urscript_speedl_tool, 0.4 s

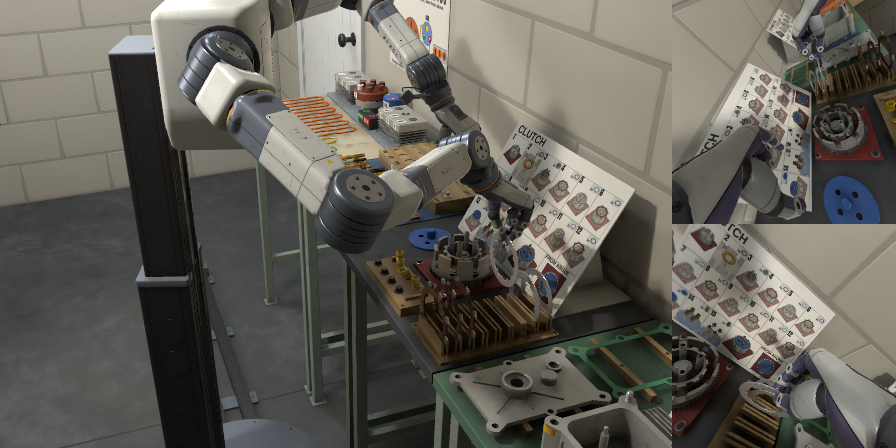R 312 697 1272, 2 100 1, 95 -2 32, 0, tips 15 41 124, 23 53 125, 7 53 125, -10 41 58, -22 40 53. L 263 684 1581, 0 100 0, -76 0 66, 50, tips 15 -2 125, 15 -92 126, 7 -43 74, -10 -41 66, -22 -39 59. Base. Camera 1746, -1 46 89, 100 2 0

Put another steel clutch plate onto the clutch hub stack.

speedl(in_tool([0.161, -0.028, -0.060, -0.87, 0.01, 0.01]), a=5) # right
rq_move(255) # right
set_thumb([0.000, 0.000, 0.000]) # right
set_index([0.000, 0.000, 0.000]) # right
set_middle([0.000, 0.000, 0.000]) # right
set_ring([0.000, 0.001, -0.003]) # right
set_little([-0.001, 0.002, -0.004]) # right
speedl(in_tool([0.000, 0.000, 0.000, 0.00, 0.00, 0.00]), a=5) # left
rq_move(121) # left
set_thumb([0.000, 0.000, 0.000]) # left
set_index([0.000, 0.000, 0.000]) # left
set_middle([0.000, 0.000, 0.000]) # left
set_ring([0.000, 0.000, 0.000]) # left
set_little([0.000, 0.000, 0.000]) # left
set_base([0.000, 0.000, 0.000])
